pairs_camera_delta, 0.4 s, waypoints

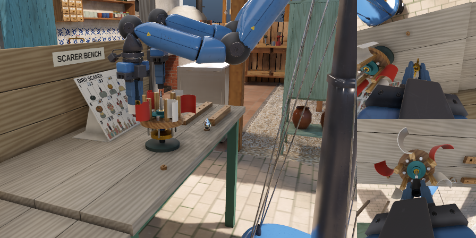R -69 -149 1238, 2 96 27, 18 -27 95, 23. L -139 -60 1035, 2 96 28, -72 21 -67, 18. Base. Camera 464, -2 -96 -27

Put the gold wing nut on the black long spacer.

R: position x=+0 y=+4 z=+2 rotation rx=+0.1 ry=-0.1 rz=+0.1 grip=-11 | L: position x=+0 y=-12 z=+8 rotation rx=-0.2 ry=-5.0 rz=-1.4 grip=-10 | base forward=+0 left=+0 turn_left=+0.0
